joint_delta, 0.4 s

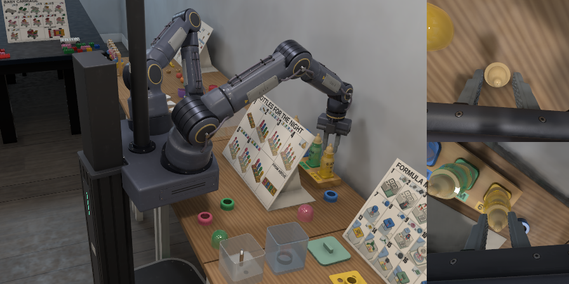R joints -5 64 -7 58 -16 59 -20, 629 -180 147, 0 0 -100, 51 -86 0, 28. L joints 26 59 8 132 -114 24 -38, 261 201 18, -10 -11 -99, -74 68 0, 42. Torso joints 596. Base. Camera -490 -1265 954, 44 76 -47, 87 -49 3

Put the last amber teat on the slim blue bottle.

R500501500500500501500494 L499499499500501499499480 B500500500
